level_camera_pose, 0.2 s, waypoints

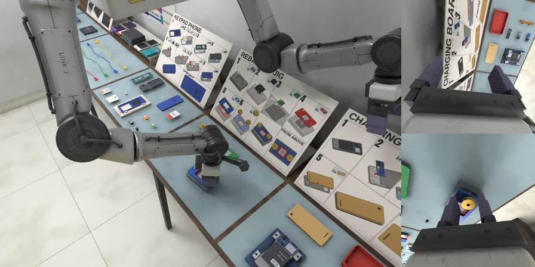R 33 694 459, 0 100 0, -7 0 -100, 38. L 455 418 443, 23 93 -29, -79 0 -62, 94. Base. Camera 747, 0 73 69, 100 0 0
R508674365500600500493500400038 L614604361523593471421500438094 B500500500

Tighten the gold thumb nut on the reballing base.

R508674365500600500493500400035
